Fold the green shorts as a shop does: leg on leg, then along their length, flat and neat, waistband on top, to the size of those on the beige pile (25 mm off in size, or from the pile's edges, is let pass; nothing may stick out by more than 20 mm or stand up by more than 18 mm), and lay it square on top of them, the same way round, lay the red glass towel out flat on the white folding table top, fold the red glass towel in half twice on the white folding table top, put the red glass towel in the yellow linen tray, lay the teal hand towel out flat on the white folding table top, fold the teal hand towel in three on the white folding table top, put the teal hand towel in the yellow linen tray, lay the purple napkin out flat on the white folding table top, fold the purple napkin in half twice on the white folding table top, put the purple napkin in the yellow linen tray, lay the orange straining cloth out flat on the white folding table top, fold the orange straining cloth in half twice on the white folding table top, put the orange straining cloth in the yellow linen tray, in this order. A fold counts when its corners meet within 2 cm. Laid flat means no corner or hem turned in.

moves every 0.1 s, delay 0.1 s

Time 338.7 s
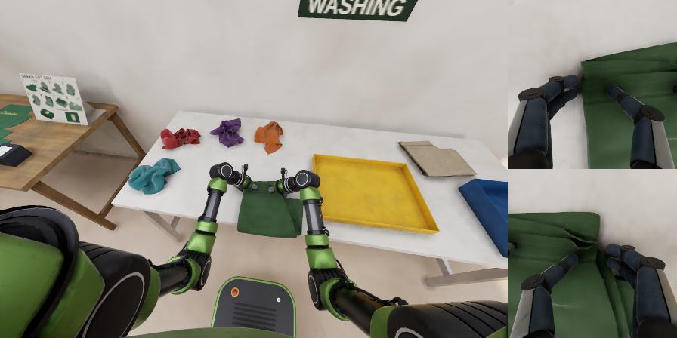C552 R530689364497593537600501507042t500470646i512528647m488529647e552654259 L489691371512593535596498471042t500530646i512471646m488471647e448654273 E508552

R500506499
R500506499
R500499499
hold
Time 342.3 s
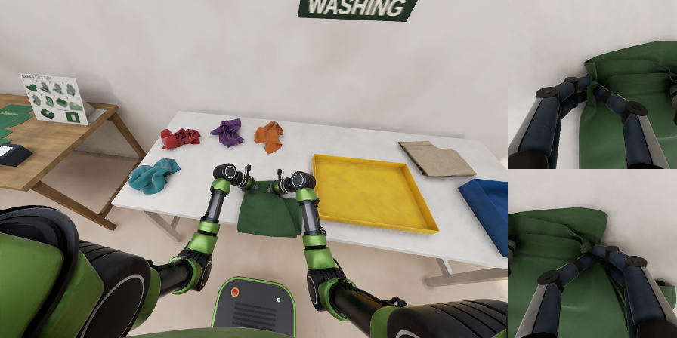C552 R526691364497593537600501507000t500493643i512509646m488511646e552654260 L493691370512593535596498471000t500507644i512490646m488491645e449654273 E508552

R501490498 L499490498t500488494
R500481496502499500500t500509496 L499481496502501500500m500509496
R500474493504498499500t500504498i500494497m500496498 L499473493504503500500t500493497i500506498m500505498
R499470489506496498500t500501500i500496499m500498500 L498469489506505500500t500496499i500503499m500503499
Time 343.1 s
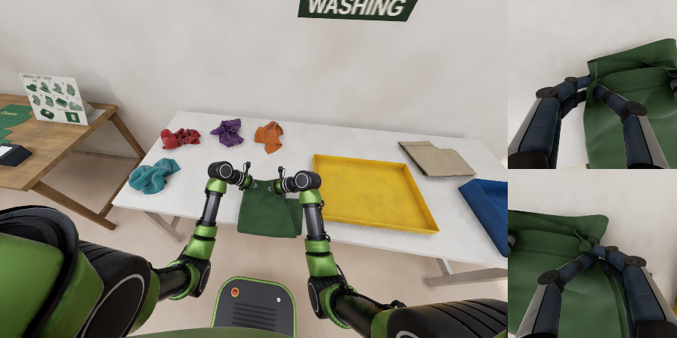C552 R526676360496588546599497514001t500492644i512509647m488511647e552655255 L492676366516589544593502463001t500508645i512490646m488490646e448655269 E508552

R499480486506496499500 L498480486507505500500i500503499
R499487490504497499500 L499487490504503500500t500497499m500502499
L499494495
Li500502499
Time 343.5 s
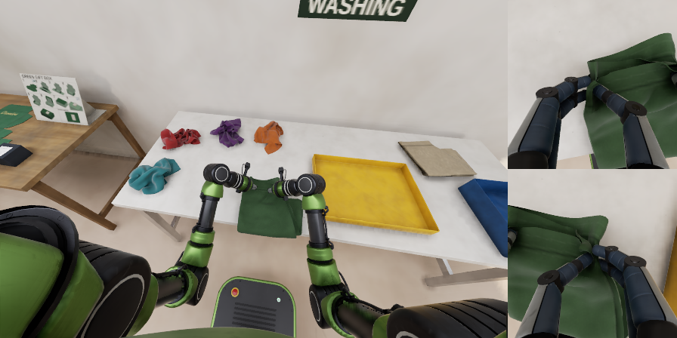C552 R525670356495585553598494518001t500492645i512508647m488511646e552656251 L491670362518585550590505458001t500508645i512490646m488490646e447656265 E508552

Lt500498499
hold
hold
hold
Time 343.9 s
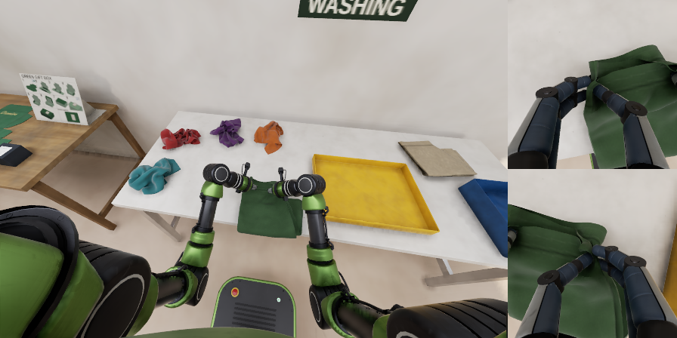C552 R525670355495585553598494519001t500492645i512508647m488511646e552656250 L491670362518585549590505457002t500509645i512489646m488490646e447656264 E508552

Lt500497499
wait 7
Rt500503499i500496498 Lt500496498i500504499m500503499
Rt500507497i500493497m500495498 Lt500491496i500507497m500507497
Rt500512494i500489495m500491496 Lt500487494i500511496m500511496
Rt500513494i500489495m500490496 Lt500487494
hold
Li500510496
hold
Lt500487494
hold
hold
R500493495502500500500 L499493495502500499500
R499486491504500500500 L498486491504501499500
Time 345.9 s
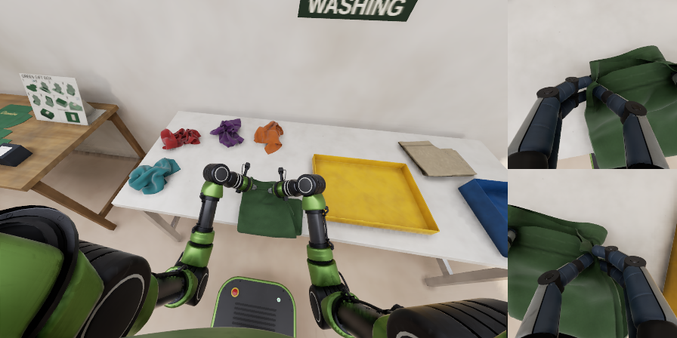C552 R525670355495585553598494519000t500493644i512508646m488510646e552656250 L491670362518585549590505457000t500508644i512491646m488491646e447656264 E508552

R498476485506501501500 L498477485506501498500
R498469482508501501500 L497469481508501497500
R498464481510501501500 L497464480509501497500
R498461483511501501500 L497461482510501497500
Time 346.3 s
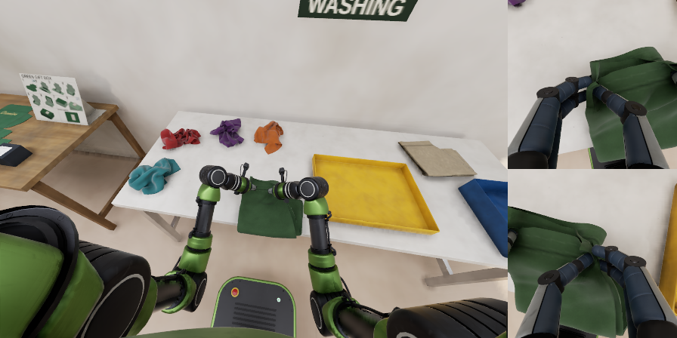C552 R525663351495582558598494517000t500493644i512508646m488510646e552656246 L490663358521581554590506457000t500507644i512491646m488491646e446657260 E508552

R498460487511501501500 L498460486510501496500
R499460491511501501500 L498459490511501496500
R500460494512500501500 L498459495511500496500
R501459497512500501500 L499459498512500496500
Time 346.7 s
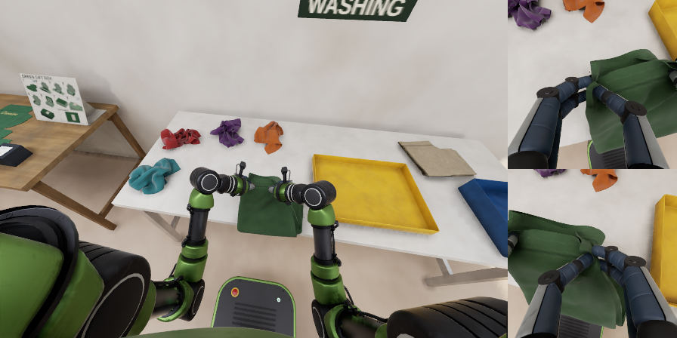C552 R524649347495573568599493515000t500493644i512508646m488510646e553657242 L490649353525573563590507457000t500507644i512491646m488491646e445657256 E508552

R501458499513500501500 L500459500512500496500
R501458501513500501500 L500459501512500495500
R502458504513500501500 L501459503512500495500
R502460506512500501500 L502460505511500496500
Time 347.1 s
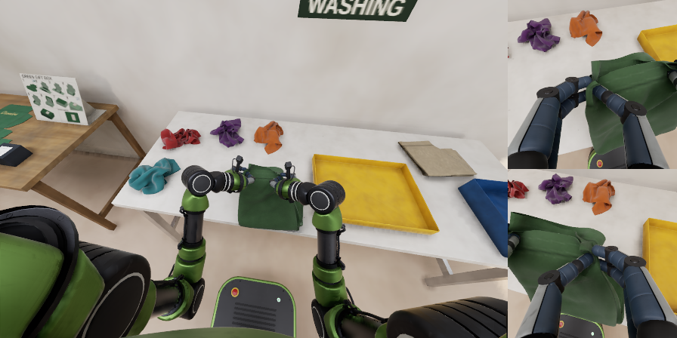C552 R524635347494562578599492514000t500493644i512508646m488510646e553657243 L490635353528562573590509458000t500507644i512491646m488491646e445657257 E508552

R502466507510500501500 L502466506510500497500
R502474506508500501500 L502474505507500497500
R501485504 L501484503
L500492501502500499500
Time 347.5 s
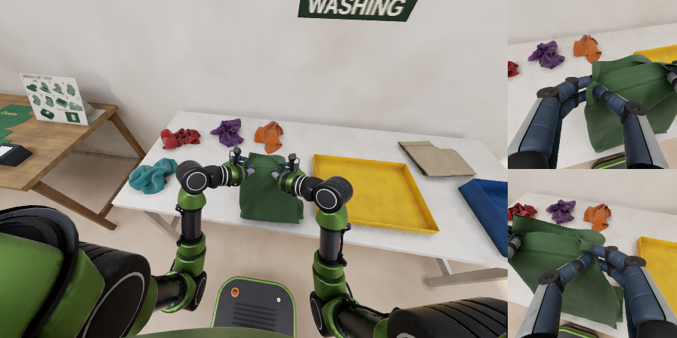C552 R525622350493552585599491513000t500493644i512508646m488510646e552656247 L490623356531552580591509459000t500507644i512491646m488491646e446656262 E508552

R500497499501500500500
R500499499 L500499499
hold
hold
hold
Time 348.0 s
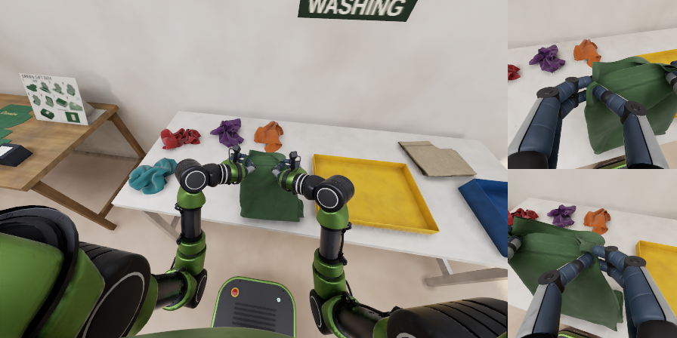C552 R525621350493550586599491513000t500493644i512508646m488510646e552656248 L490621356531550581591509459000t500507644i512491646m488491646e446656263 E508552

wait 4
R501493502501500500500 L500493501501500500500
R501486505503500500500 L501486505503500499500
R502476510504500500500 L502477510504500498500
R503469514506500501500 L503471514505500498500
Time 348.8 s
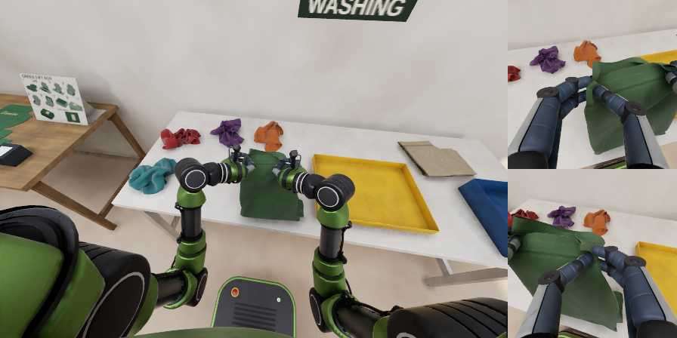C552 R525619351493549587599491513000t500493644i512508646m488510646e552656250 L491619357532549581591510459000t500507644i512491646m488491646e447656265 E508552

R504465517507500501500 L503466516506500498500
R504464517507500501500 L503465517507500498500
R504464518507500500500 L502465517507500497500
R503464518506500500500 L502466518506500497500
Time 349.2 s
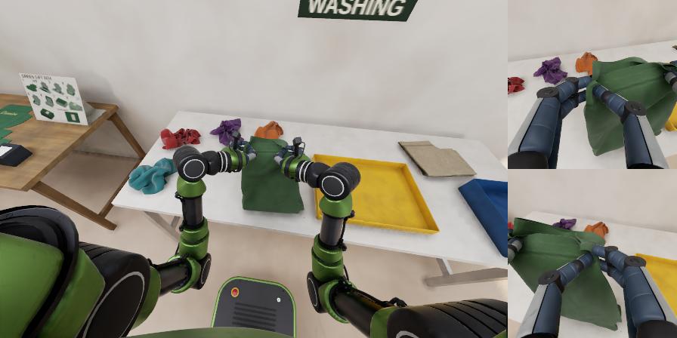C552 R526608357493542590599491512000t500493644i512508646m488510646e551654260 L492608362533543584591510460000t500507644i512491646m488491646e449654275 E508552

R503465520506500500500 L502466519505500498500
R503466522505500501500 L503467521504500498500
R504467523504500501500 L503467522504500499500
R504467523503500500500 L504468523504500499500
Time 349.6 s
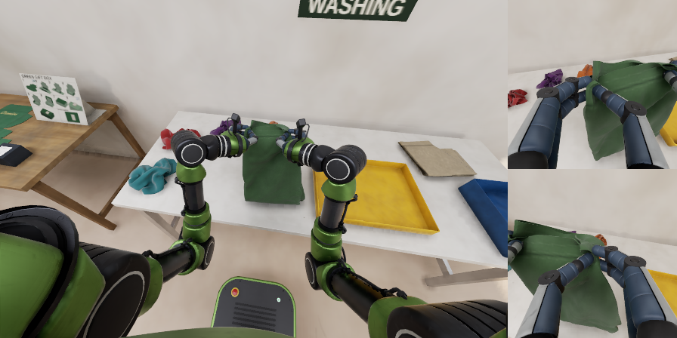C552 R528596364493536593599490512000t500493644i512508646m488510646e551649273 L493596370534537587591510460000t500507644i512491646m488491646e451650287 E508552

R504467523503500500500 L504467522504500499500
R503467523504500500500 L504467522503500498500
R503466521504500500500 L503465520503500499500
R502465520504500500500 L503465519503500499500
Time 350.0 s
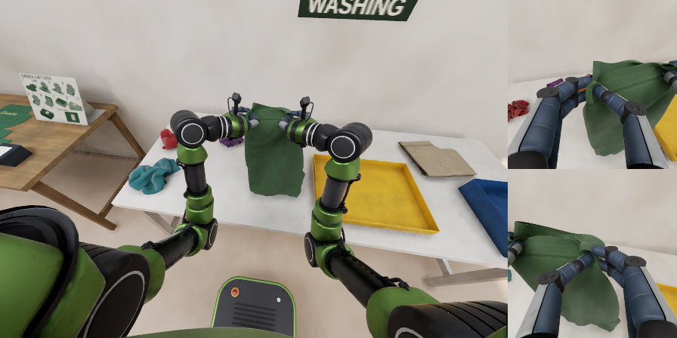C552 R529584373492533594599490511000t500493644i512508646m488510646e552642285 L494585378534533588591510460000t500507644i512491646m488491646e453643300 E508552

R503464518 L503464518503500499500
R503464518503500501500 L503464518503500499500
R503463516503500501500 L502463516503500499500
R502464515503500501500 L502464514503500499500
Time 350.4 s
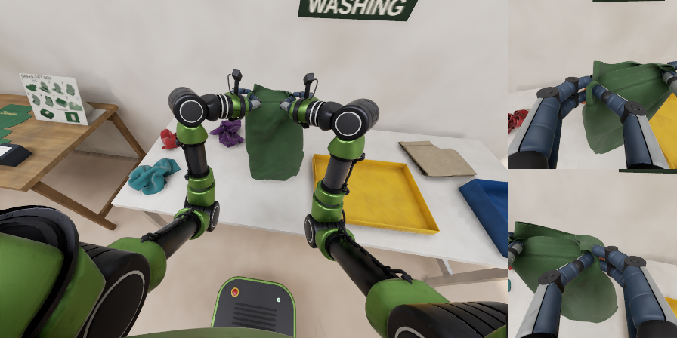C552 R530572380492529595599490511000t500493644i512508646m488510646e552634297 L495573385535530589591510461000t500507644i512491646m488491646e454635311 E508552

R502468511503500500500 L502469511503500499500
R501474508 L501476508
R501484504 L501485504
R500492501
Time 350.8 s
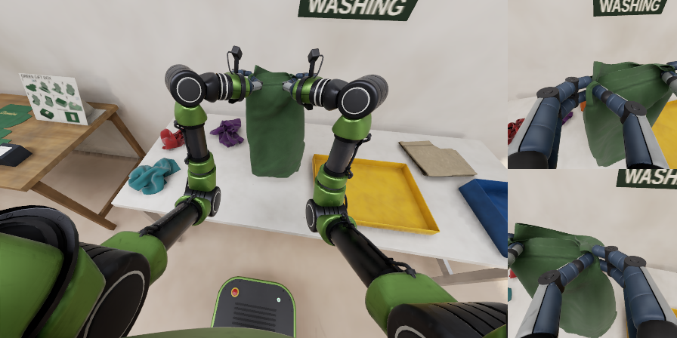C552 R531561385492526596599490511000t500493644i512508646m488510646e553626305 L496562390535527590591510461000t500507644i512491646m488491646e456627319 E508552

hold
hold
hold
hold
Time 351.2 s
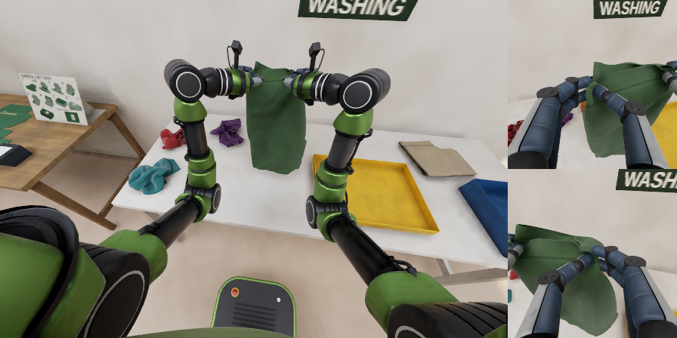C552 R531560386492526596599490511000t500493644i512508646m488510646e553625306 L496561391535526590592510461000t500507644i512491646m488491646e456626320 E508552

R500499498
R500499497
hold
hold
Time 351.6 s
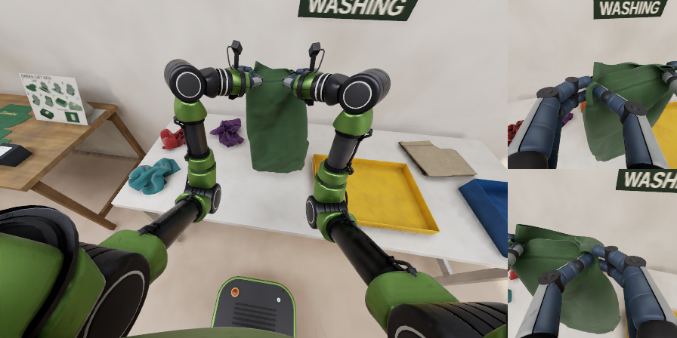C552 R531560386492526596599490511000t500493644i512508646m488510646e553625306 L496561391535526590592510461000t500507644i512491646m488491646e456626320 E508552

hold
hold
hold
hold
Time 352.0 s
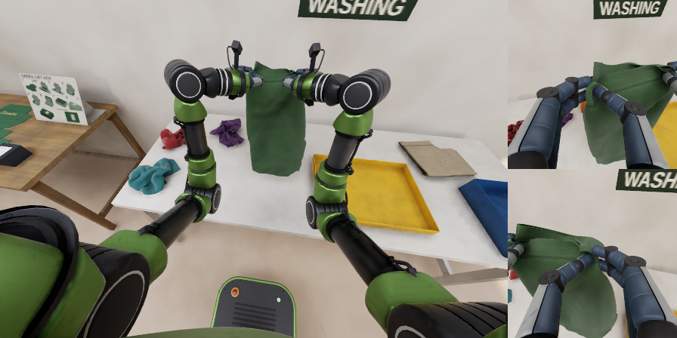C552 R531560386492526596599490511000t500493644i512508646m488510646e553625306 L496561391535526590592510461000t500507644i512491646m488491646e456626320 E508552

hold
hold
hold
hold
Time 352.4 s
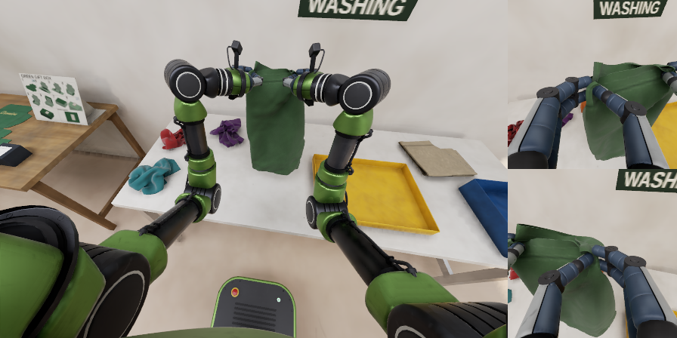C552 R531560386492526596599490511000t500493644i512508646m488510646e553625306 L496561390535526590592510461000t500507644i512491646m488491646e456626320 E508552

hold
hold
hold
hold
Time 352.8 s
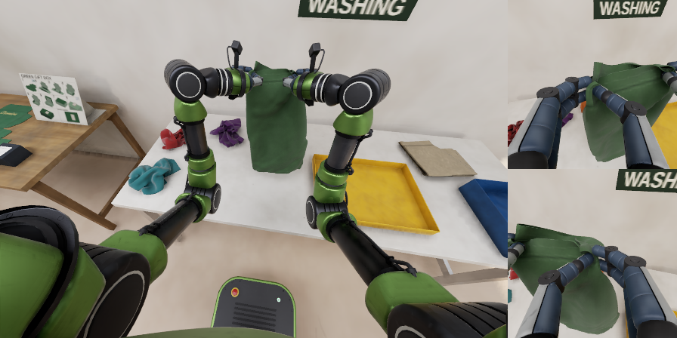C552 R531560386492526596599490511000t500493644i512508646m488510646e553625306 L496561390535526590592510461000t500507644i512491646m488491646e456626320 E508552

hold
hold
hold
hold
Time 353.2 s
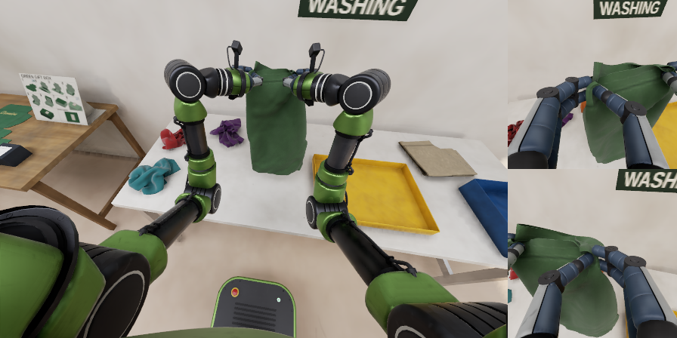C552 R531560386492526596599490511000t500493644i512508646m488510646e553625306 L496561390535526590592510461000t500507644i512491646m488491646e456626320 E508552

hold
hold
hold
hold
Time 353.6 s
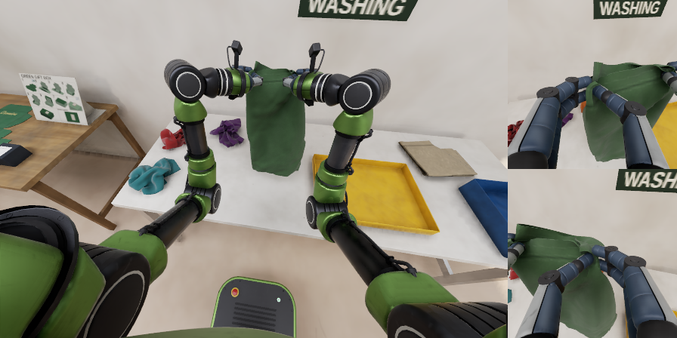C552 R531560386492526596599490511000t500493644i512508646m488510646e553625306 L496561391535526590592510461000t500507644i512491646m488491646e456626320 E508552

hold
hold
hold
hold
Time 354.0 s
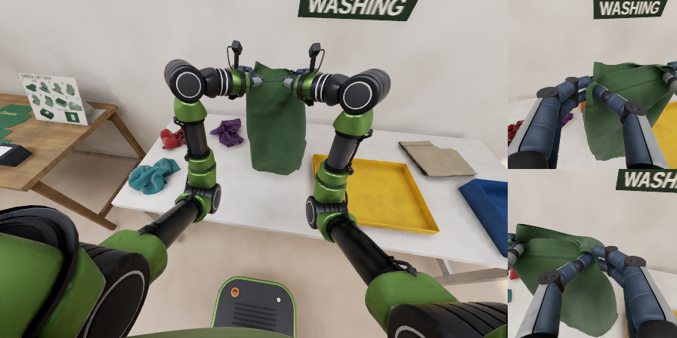C552 R531560386492526596599490511000t500493644i512508646m488510646e553625306 L496561390535526590592510461000t500507644i512491646m488491646e456626320 E508552

hold
hold
hold
hold
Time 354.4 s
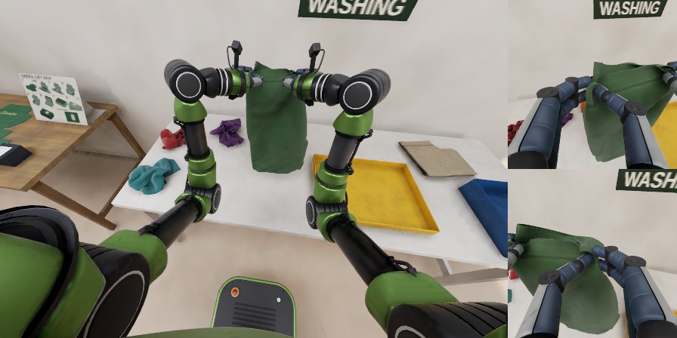C552 R531560386492526596599490511000t500493644i512508646m488510646e553625306 L496561390535526590592510461000t500507644i512491646m488491646e456626320 E508552

hold
hold
hold
hold
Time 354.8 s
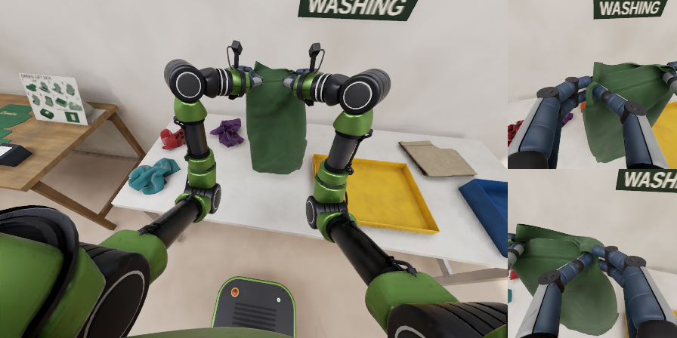C552 R531560386492526596599490511000t500493644i512508646m488510646e553625306 L496561390535526590592510461000t500507644i512491646m488491646e456626320 E508552

hold
hold
hold
hold
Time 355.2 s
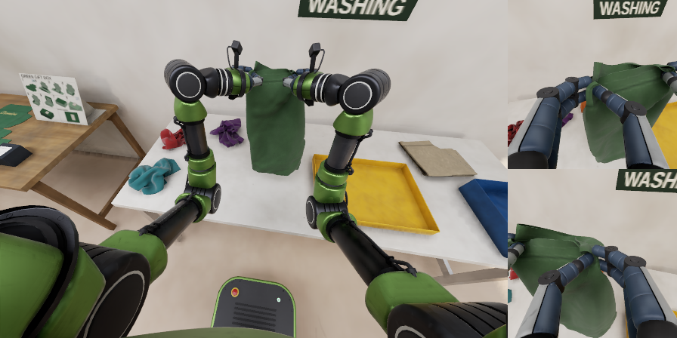C552 R531560386492526596599490511000t500493644i512508646m488510646e553625306 L496561391535526590592510461000t500507644i512491646m488491646e456626320 E508552

B500499500
B501495500
B502490500
B502484500
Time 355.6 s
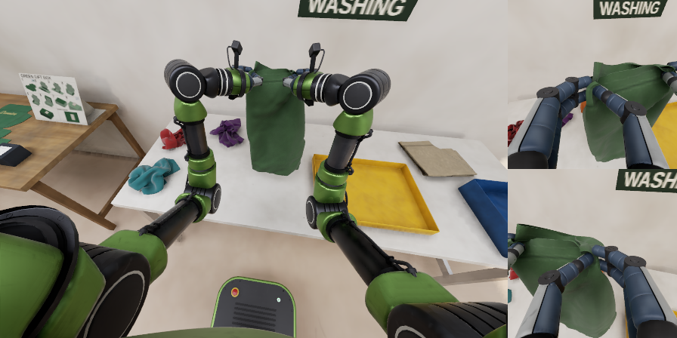C552 R531560386492526596599490511000t500493644i512508646m488510646e553625306 L496561390535526590592510461000t500507644i512491646m488491646e457626320 E508552

B503479500
R504499498 B504475500
Rt500513493i500487494m500490495 B504470500
Rt500512494i500489495m500491496 B505465500
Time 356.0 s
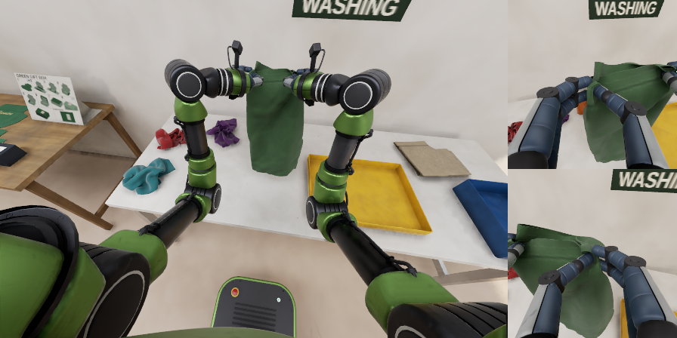C553 R535562384491526596599490512000t500493644i512508646m488510646e558628304 L500563388535526590592510462000t500507644i512491646m488491646e461628318 E508552

B506461500
B506457500
B507453500
B508449500
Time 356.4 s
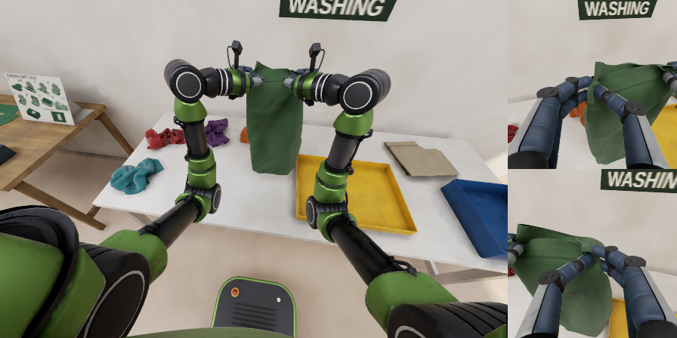C553 R533563384490526596599490513000t500493644i512508646m488510646e557628305 L498564388533526591593510463000t500507644i512491646m488491646e460629317 E508552

B508445499
B508441499
B509439500
B510436500
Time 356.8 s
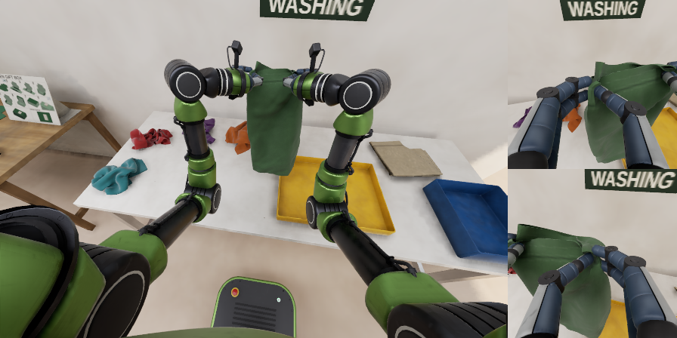C553 R537562382492526596599490511000t500493644i512508646m488510646e559627302 L502563387535526590592510461000t500507644i512491646m488491646e462628317 E508552

B510434500
B510431500
B510430500
B511428500
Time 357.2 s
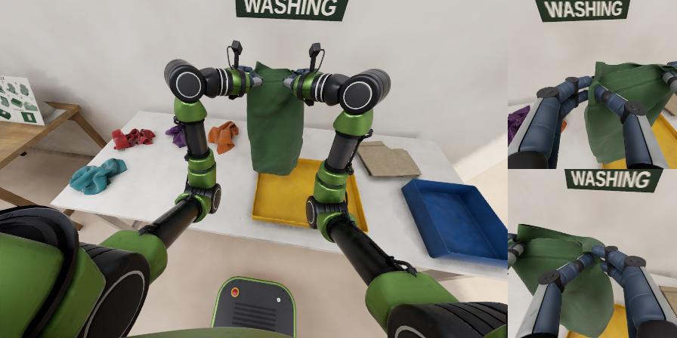C552 R536559388492526596599490511000t500493644i512508646m488510646e558624308 L501560393535526590592510461000t500507644i512491646m488491646e461625323 E508552

B511427500
B511426500
B511426499
B511426499
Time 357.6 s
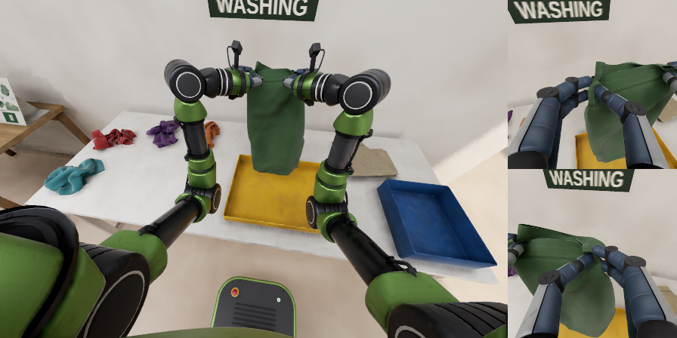C552 R535562389492526596599490511000t500493644i512508646m488510646e557627309 L501563394535526590592510461000t500507644i512491646m488491646e460628323 E508552

B510427500
B510427500
B511428500
B511429500
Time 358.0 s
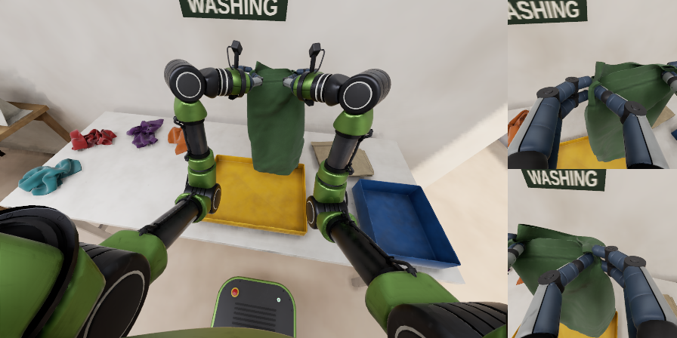C552 R539561386492526596599490511000t500493644i512508646m488510646e561626306 L504562391535526590592510461000t500507644i512491646m488491646e464627321 E508552

B510431500
L499499499 B510433500
B510436500
B509438500
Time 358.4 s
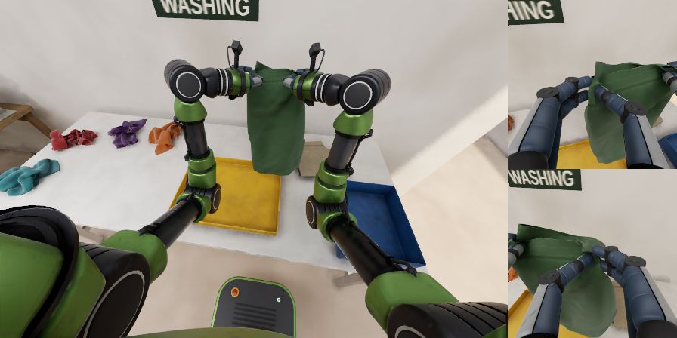C552 R536559380492526596599490511000t500493644i512508646m488510646e557624300 L501560385535526590591510461000t500507644i512491646m488491646e461625315 E508552

B508441499
B508445499
B508448500
B507452500
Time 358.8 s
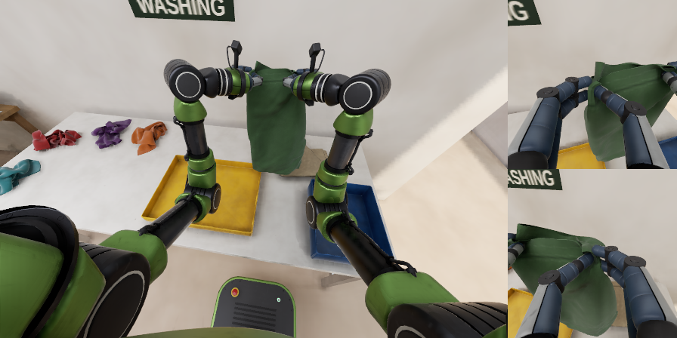C552 R535562385491526596599490512000t500493644i512508646m488510646e557627306 L500562390534526590592510462000t500507644i512491646m488491646e460628319 E508552

B506456500
B506460500
B506464500
B505469500
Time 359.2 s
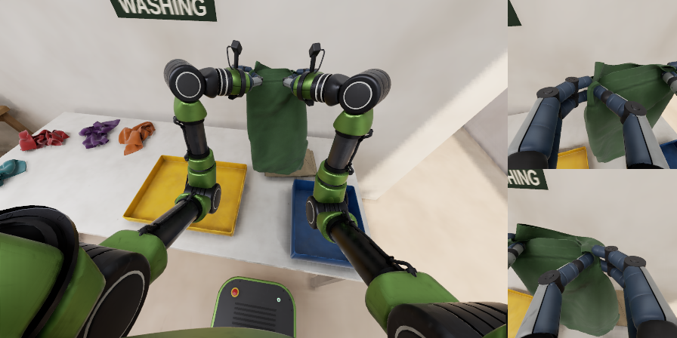C552 R534561385490526596599490513000t500493644i512508646m488510646e557626305 L499561389534526590592510463000t500507644i512491646m488491646e460626318 E508552

B503474500
B503479500
B503484500
B502489500
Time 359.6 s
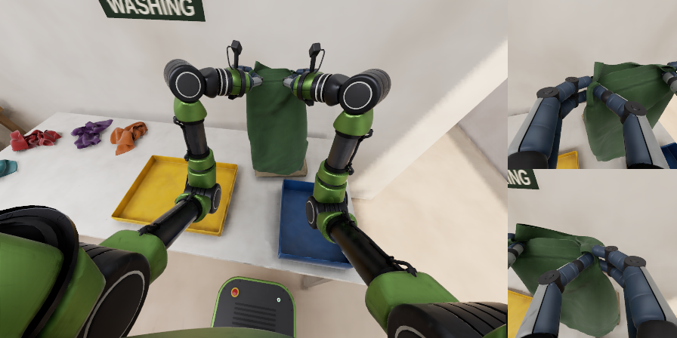C553 R532559383490526596599490513000t500493644i512508646m488510646e555624304 L498560387533526591592511463000t500507644i512491646m488491646e458625316 E508552

B500494500
hold
hold
hold
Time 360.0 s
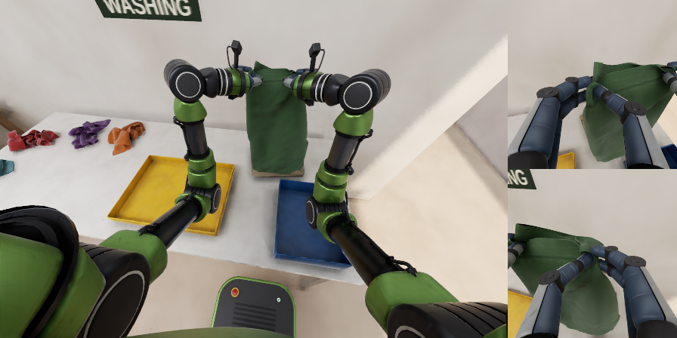C552 R534560383493526596599490510000t500493644i512508646m488510646e555625303 L499561389536526590591510461000t500507644i512491646m488491646e458626319 E508552

hold
hold
hold
hold
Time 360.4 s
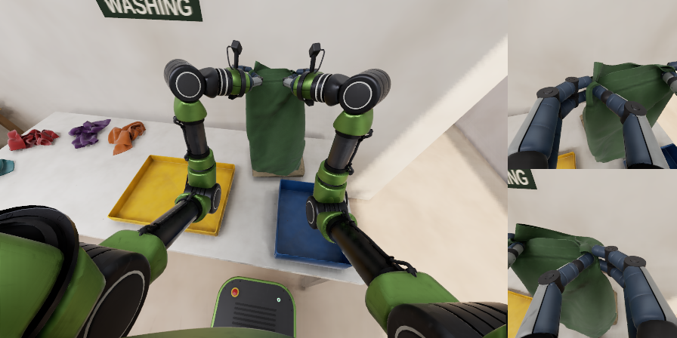C553 R531565386492526596599490511000t500493644i512508646m488510646e553630306 L497566391536526590591510461000t500507644i512491646m488491646e456631321 E508552

hold
hold
hold
hold
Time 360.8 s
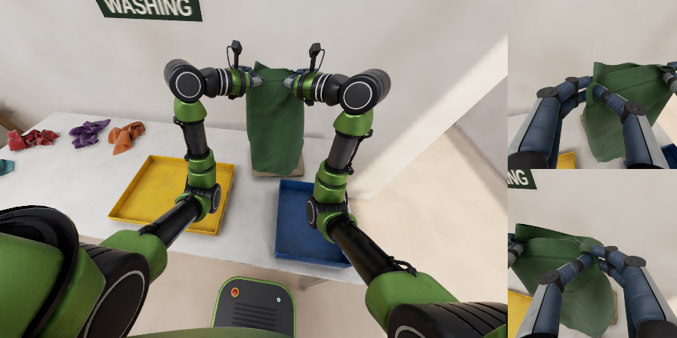C553 R531565386492526596599490511000t500493644i512508646m488510646e553630306 L496566391535526590591510461000t500507644i512491646m488491646e456631321 E508552

hold
hold
hold
hold
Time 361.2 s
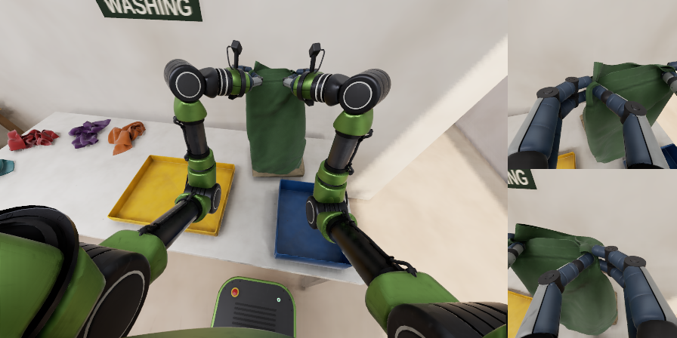C553 R531565386492526596599490511000t500493644i512508646m488510646e553630306 L496566391535526590591510461000t500507644i512491646m488491646e456631321 E508552

hold
hold
hold
hold
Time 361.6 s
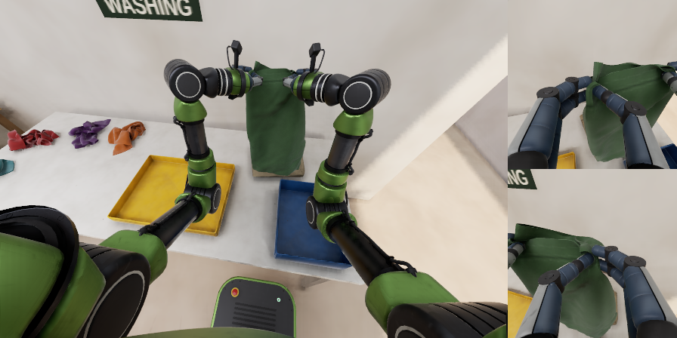C553 R531565386492526596599490511000t500493644i512508646m488510646e553630306 L496566391535526590591510461000t500507644i512491646m488491646e456631321 E508552

hold
hold
hold
hold
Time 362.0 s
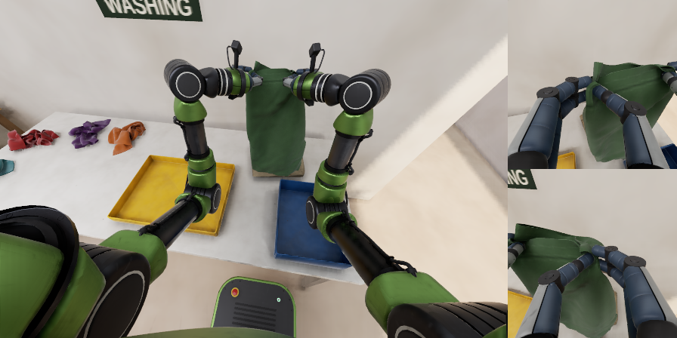C553 R531565386492526596599490511000t500493644i512508646m488510646e553630306 L496566391535526590591510461000t500507644i512491646m488491646e456631321 E508552

hold
hold
hold
hold
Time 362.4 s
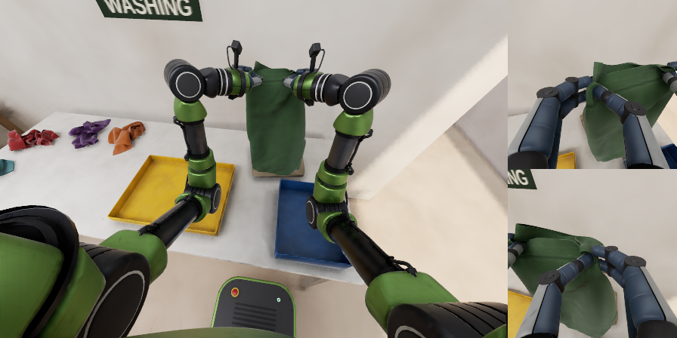C553 R531565386492526596599490511000t500493644i512508646m488510646e553630306 L496566391535526590591510461000t500507644i512491646m488491646e456631321 E508552

hold
hold
hold
hold
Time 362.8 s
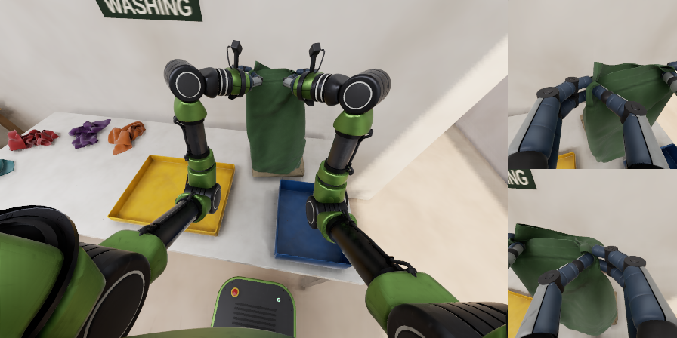C553 R531565386492526596599490511000t500493644i512508646m488510646e553630306 L496566391535526590591510461000t500507644i512491646m488491646e456631321 E508552

hold
hold
hold
hold
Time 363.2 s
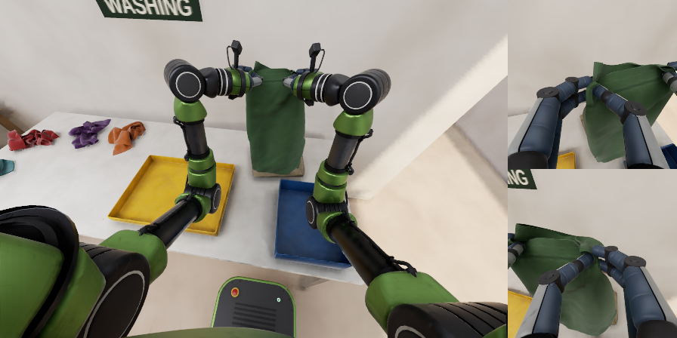C553 R531565386492526596599490511000t500493644i512508646m488510646e553630306 L496566391535526590591510461000t500507644i512491646m488491646e456631321 E508552

hold
hold
hold
hold
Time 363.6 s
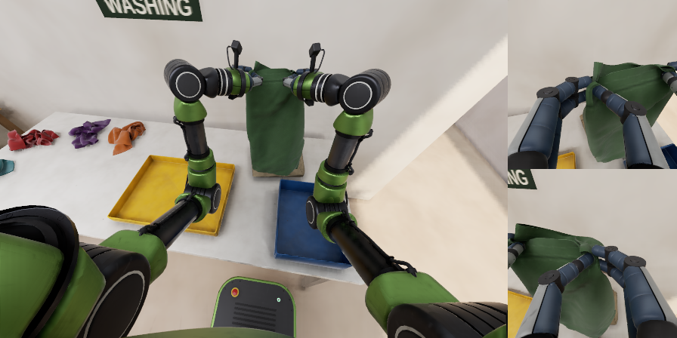C553 R531565386492526596599490511000t500493644i512508646m488510646e553630306 L496566391535526590591510461000t500507644i512491646m488491646e456631321 E508552

hold
hold
hold
hold
